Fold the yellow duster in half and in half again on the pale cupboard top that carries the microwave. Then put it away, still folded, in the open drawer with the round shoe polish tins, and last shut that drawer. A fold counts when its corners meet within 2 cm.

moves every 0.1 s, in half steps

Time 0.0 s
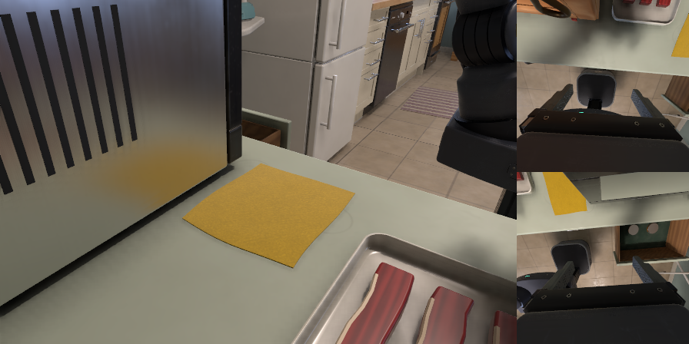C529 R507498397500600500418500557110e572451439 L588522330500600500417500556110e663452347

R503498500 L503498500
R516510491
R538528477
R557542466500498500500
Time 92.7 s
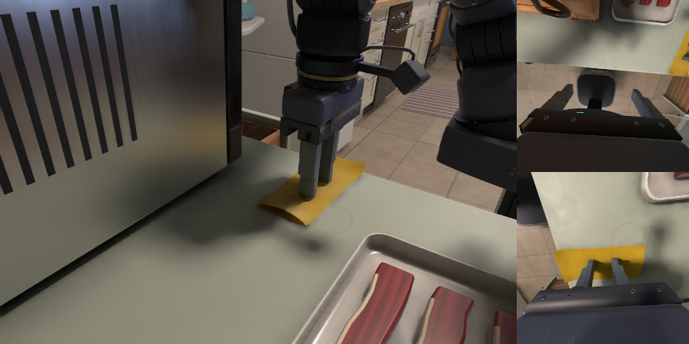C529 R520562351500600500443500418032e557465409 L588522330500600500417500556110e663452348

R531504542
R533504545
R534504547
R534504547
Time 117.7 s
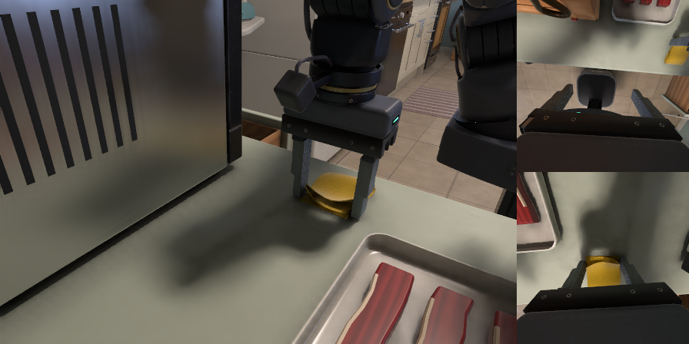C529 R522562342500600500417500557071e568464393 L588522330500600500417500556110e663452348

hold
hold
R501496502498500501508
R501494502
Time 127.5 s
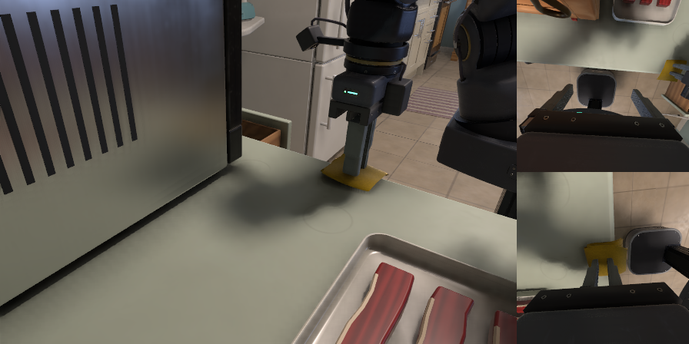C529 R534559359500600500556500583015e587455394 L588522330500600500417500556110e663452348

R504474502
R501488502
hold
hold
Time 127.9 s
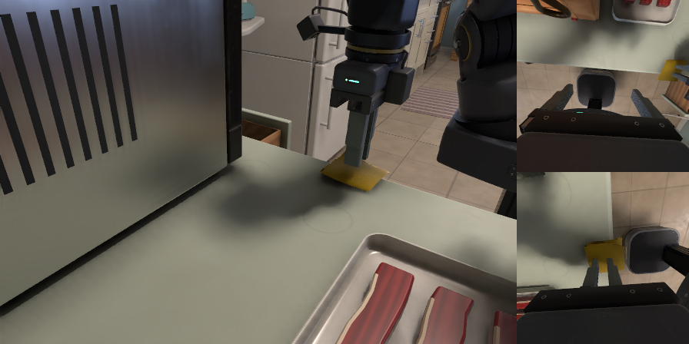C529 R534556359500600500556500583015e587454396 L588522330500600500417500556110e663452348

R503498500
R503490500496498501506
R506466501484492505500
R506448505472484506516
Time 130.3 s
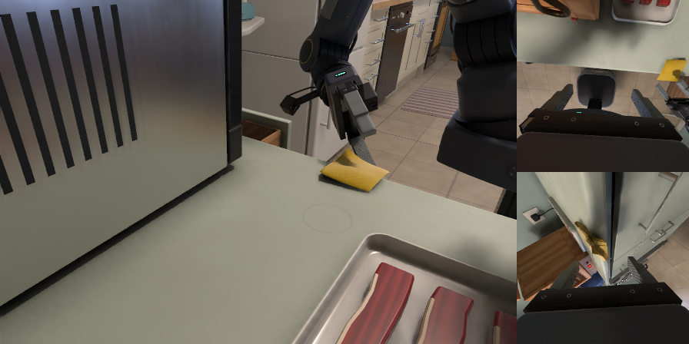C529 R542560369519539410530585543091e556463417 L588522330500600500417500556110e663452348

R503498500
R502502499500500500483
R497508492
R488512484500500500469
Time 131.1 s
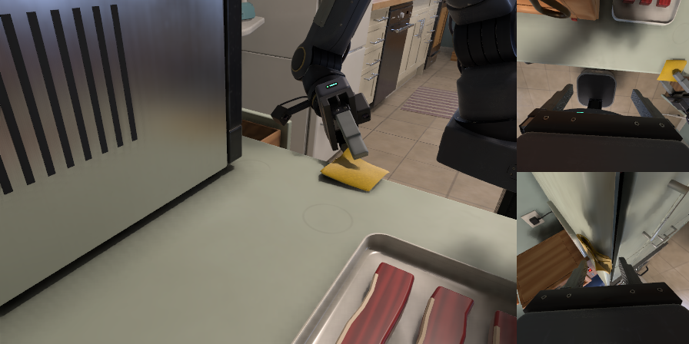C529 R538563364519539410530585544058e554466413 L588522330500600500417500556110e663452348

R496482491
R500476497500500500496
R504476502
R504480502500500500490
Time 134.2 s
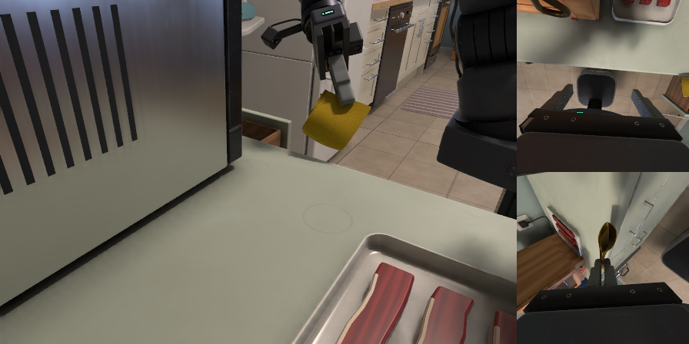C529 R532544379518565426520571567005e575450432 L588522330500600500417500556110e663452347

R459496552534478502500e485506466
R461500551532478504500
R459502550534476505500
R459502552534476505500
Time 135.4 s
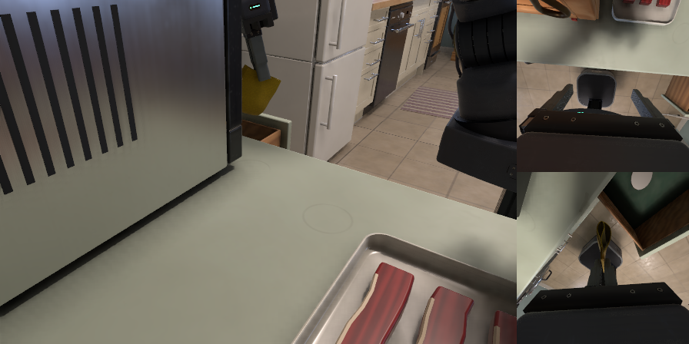C529 R502545414526597498471509595005e561461411 L588522330500600500417500556110e663452347

R432510587527472513500
R429510589527470513500
R428510592525470514500
R427512590523470515500
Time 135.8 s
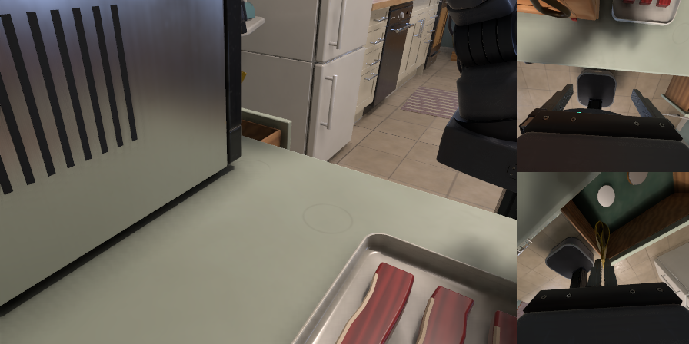C529 R487548432516596521452489587005e552468410 L588522330500600500417500556110e663452348

R427512590523470515500
R427510590523470518500e470534502
R427510590521470519500
R427510590521468519500
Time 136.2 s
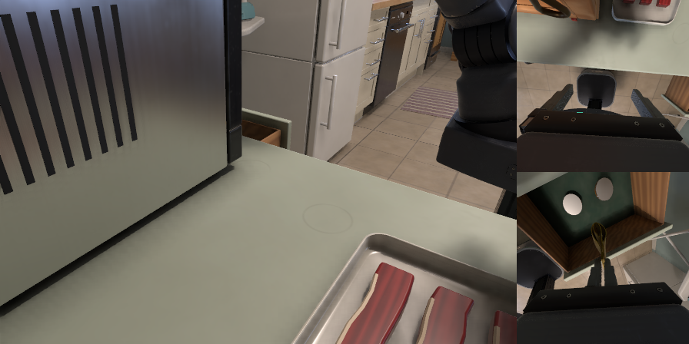C529 R473550448501593536438472574005e546475412 L588522330500600500417500556110e664452348

R426514589521470519500
R427522586521472522500
R427540576519476523500
R433560557515484521500
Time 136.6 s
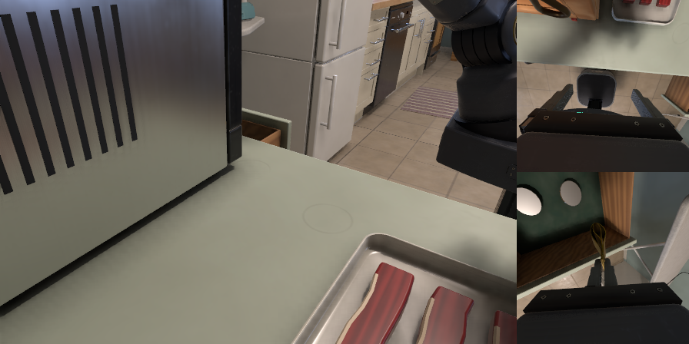C529 R458554466481586548430454555005e539482416 L588522330500600500417500556110e664452348

R438582538514492519500
R445592523512496516500
R450596517512498516500
R453592514509500516500
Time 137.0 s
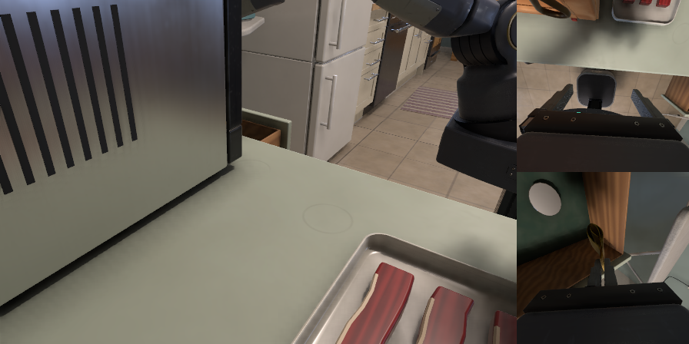C529 R443574474468577556434440545005e531500417 L588522330500600500417500556110e664452347

R471558508505502511500
R492520503
R502498499
hold
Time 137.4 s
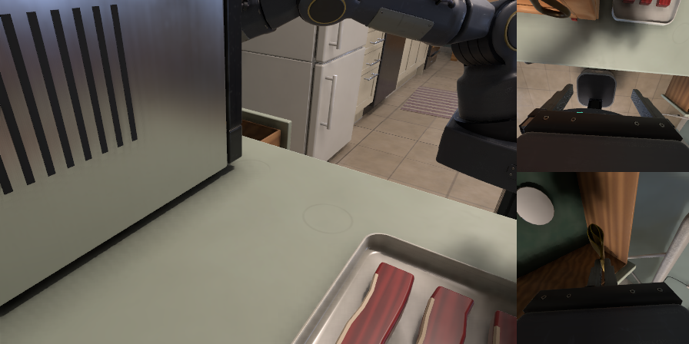C529 R439582476465574558437436544005e528509417 L588522330500600500417500556110e664452347

hold
hold
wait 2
R498532501
R497568502498498501500
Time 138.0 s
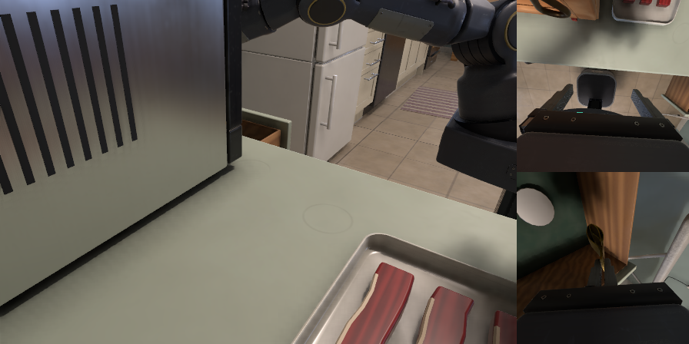C529 R439583475465574558437436544005e528511417 L588522330500600500417500556110e664452347

R497590502
R497586502
R500582500
R504574499
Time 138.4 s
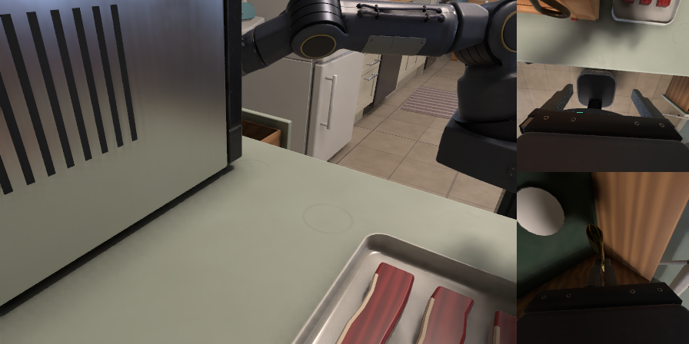C529 R438603476464574557437436544005e526525420 L588522330500600500417500556110e664452347

R510566497501500502500
R518552497503502500500e503546490
R524542492503502498500e504538482
R529536492503504498500
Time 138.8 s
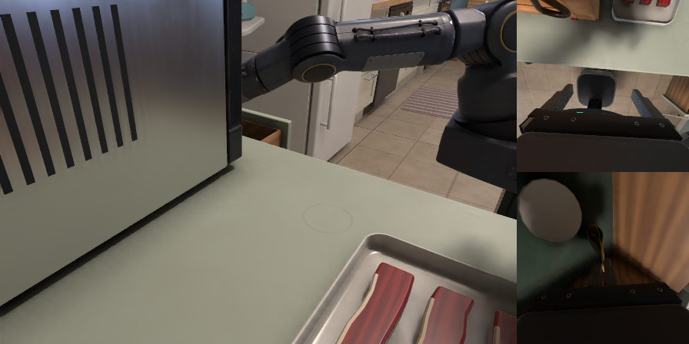C529 R440615475465573558437436543005e526534418 L588522330500600500417500556110e664452347

R532532494503504498500
R532530494505504496500
R532524494505504496500
R531520495506504498500
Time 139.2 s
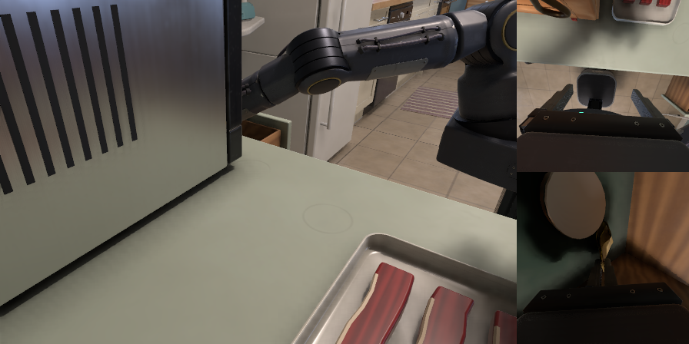C529 R447622473469572562437436543005e528538414 L588522330500600500417500556110e664452347

R531518495505504496500
R529516492503504498500
R519506496502504499500
hold
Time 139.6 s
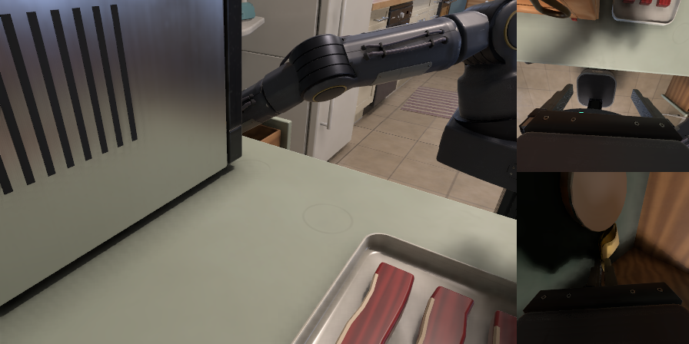C529 R452626472472571565437436543005e529540410 L588522330500600500417500556110e663452347

hold
hold
R502500499500500500510
R502498499500500500508
R503498500
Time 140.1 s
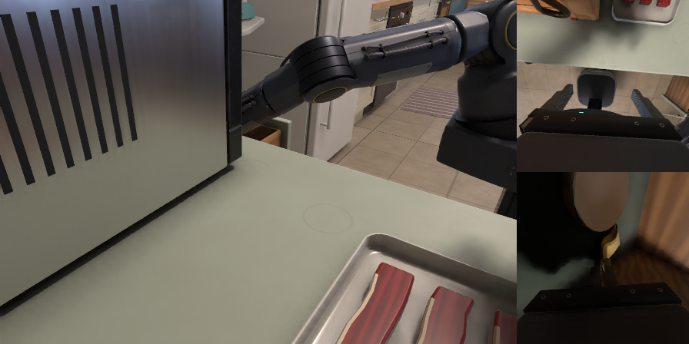C529 R452626472472571565437436543005e529540410 L588522330500600500417500556110e663452347

hold
R501496502500500500513
R500490500
R502482499498500501519
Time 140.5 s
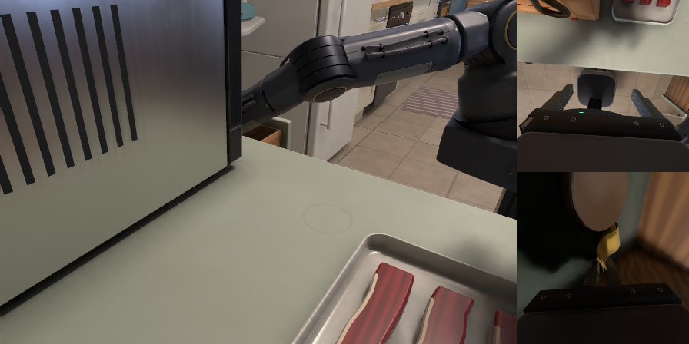C529 R452625472472571565437436543013e529539410 L588522330500600500417500556110e663452347

R511476495497500500500
R520470490498500497518
R524454485493500490500
R522434486485498483500
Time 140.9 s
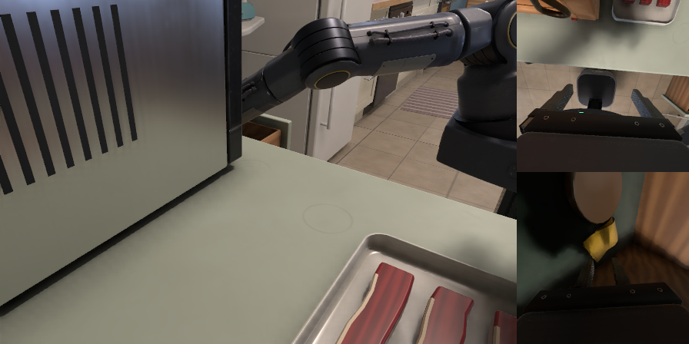C529 R455619470474574563435439545033e529531407 L588522330500600500417500556110e664452347

R517418490477496485500
R512410493471494487505
R509408496466492490500
R508410497465490489500
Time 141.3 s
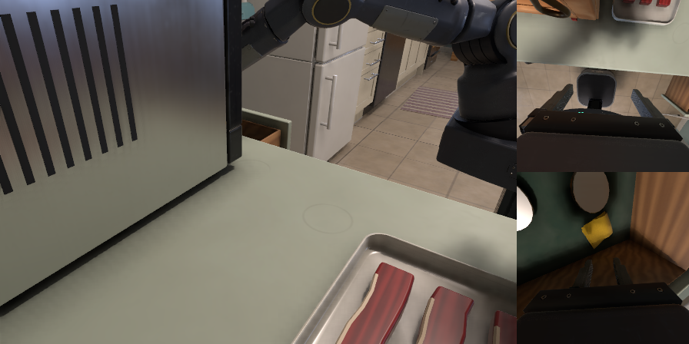C529 R458602468480586546427455552038e529506416 L588522330500600500417500556110e663452347

R507408500465488489500
R504414499466488490500
R503446500478492494500
R503478500
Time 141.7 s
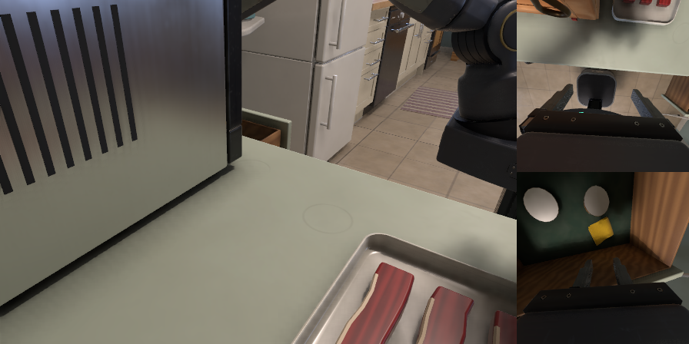C529 R458586468483595524421472554038e533491431 L588522330500600500417500556110e663452347

hold
hold
hold
hold
R502498503
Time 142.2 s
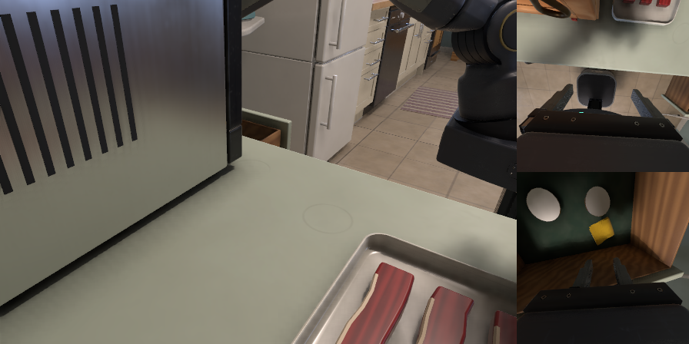C529 R459586468483596524421473554038e533491431 L588522330500600500417500556110e663452347

hold
hold
hold
R515462494487500499462
R531428488472498498500
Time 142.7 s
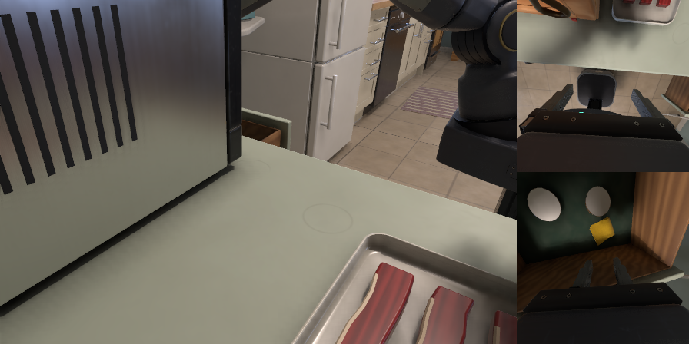C529 R459586468484596523421473554038e534489432 L588522330500600500417500556110e663452347

R542410494464498499500e543432548
R548422502463496497500e543444548
R557444520464496499500
R567464540467496502500
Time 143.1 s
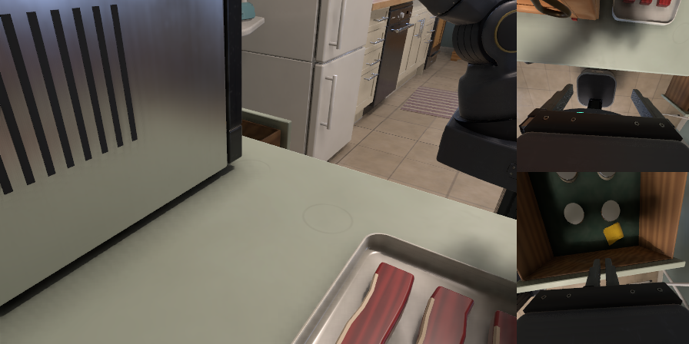C529 R469569468484599496419489558001e543476443 L588522330500600500417500556110e663452347

R573482556469496505500
R573498558472496506500
R565524554473498507500
R551548542476498508500
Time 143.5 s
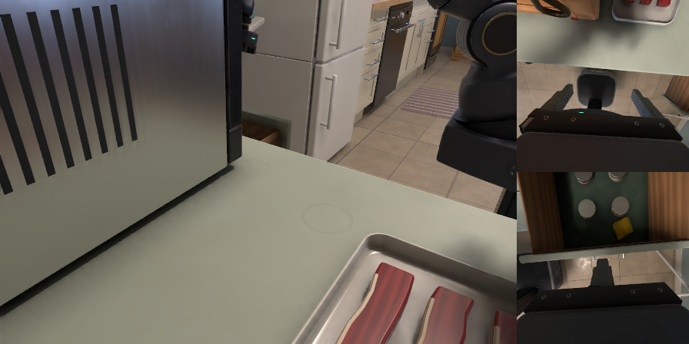C529 R481568479481596478418497557000e549473456 L588522330500600500417500556110e663452347

R531568525480498507500
R510576507488500507500
R500570497492500506500
R499556496494500505500
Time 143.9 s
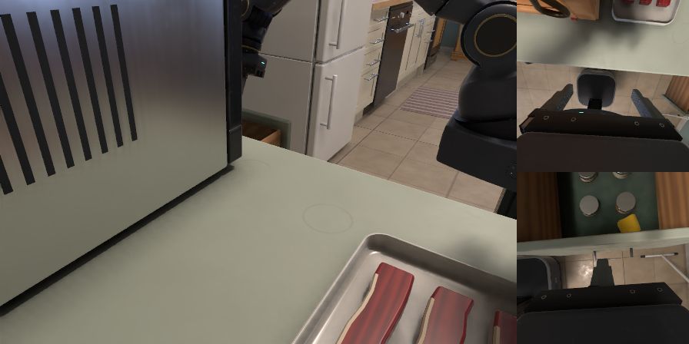C529 R486584482477591465417500556000e547481464 L588522330500600500417500556110e663452347

R492532486494500505500
R484512475494500505500
R478498464492500506500
R474496457490500507500
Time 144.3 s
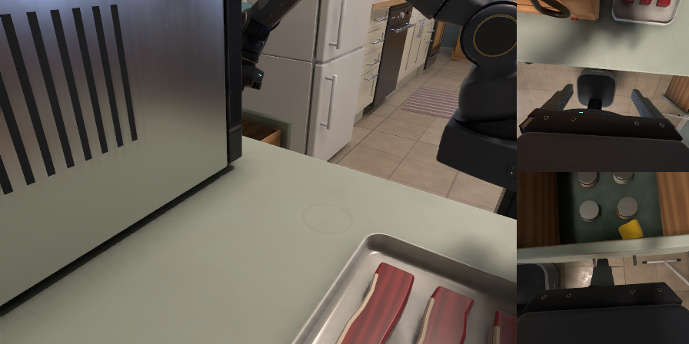C529 R483588478474588461417500556000e545485465 L588522330500600500417500556110e663452347

R462498441487500509500
R445498419484500512500
R439496410482500513500
R437496407481500514500e479524485
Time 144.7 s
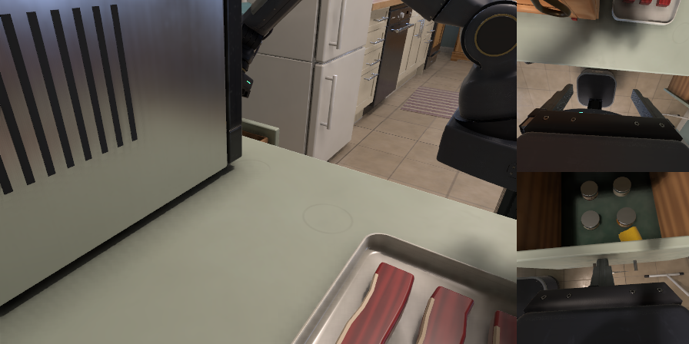C529 R473589464468582452418500557000e543487464 L588522330500600500417500556110e663452347

R439496410481500514500
R441496409481500514500
R442494411482500513500
R441494409481500514500
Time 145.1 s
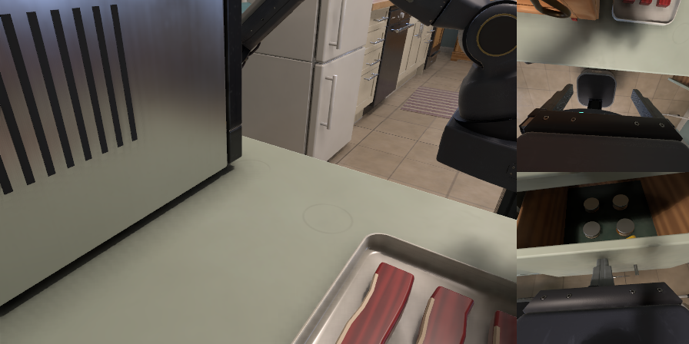C529 R463589449461573444418500557000e539493462 L588522330500600500417500556110e663452347

R442494414482500513500
R444494417482500513500
R451494427487500509500
R460494438490500507500
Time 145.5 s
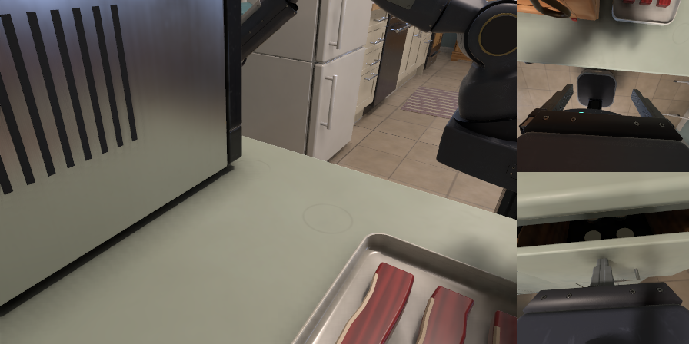C529 R450589431455562435418500557000e534500459 L588522330500600500417500556110e663452347

R471494454
R480494465495500504500
R489494478
hold
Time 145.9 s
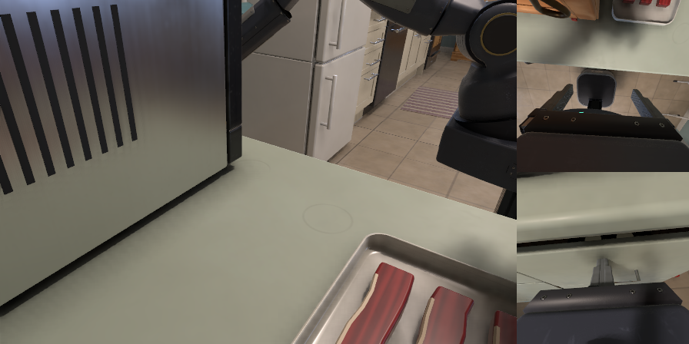C529 R445589424454559434418500557000e532504457 L588522330500600500417500556110e663452347

hold
R516482518505500496531
R532468541510500493540
R543458563515500489540
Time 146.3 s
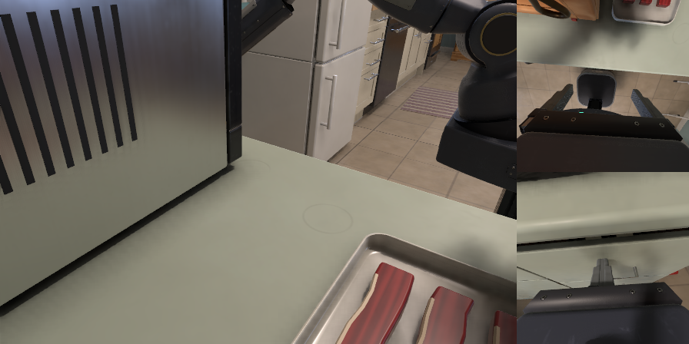C529 R448586427455562436418500557000e534499457 L588522330500600500417500556110e664452347

R547458567516498488540
R544460560515498489540
R535468548513500491540
R521480529508500494540
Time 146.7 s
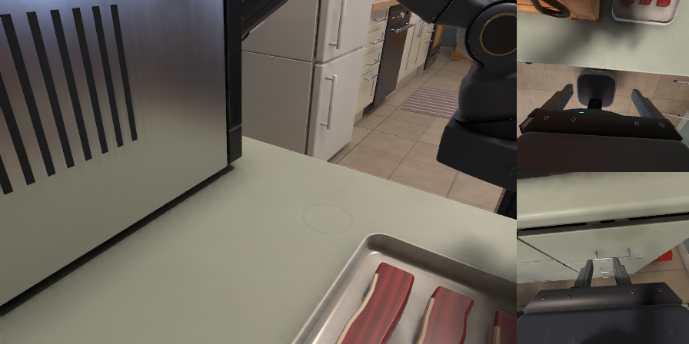C529 R456579438460571442418500557036e540488457 L588522330500600500417500556110e663452347

R510490510503500498540
R504498502500500500540
R502498499500500500528
hold
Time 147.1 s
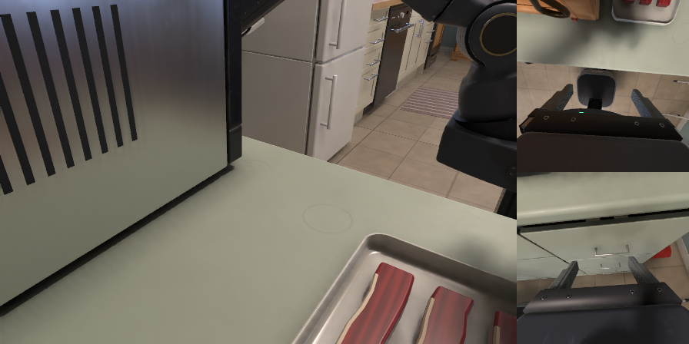C529 R457577441461573444418500557100e540487457 L588522330500600500417500556110e663452347

hold
hold
hold
hold
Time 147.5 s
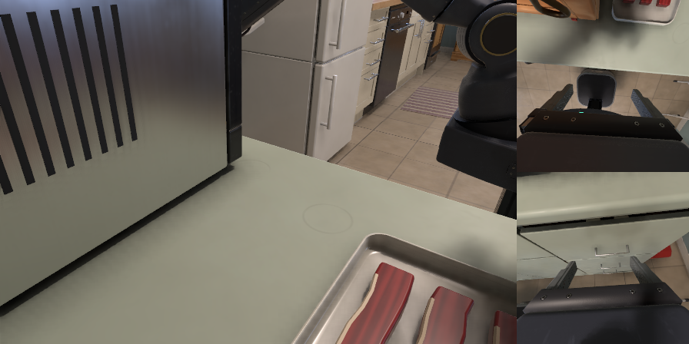C529 R457577441461573444418500557100e540487457 L588522330500600500417500556110e663452347

hold
hold
hold
hold
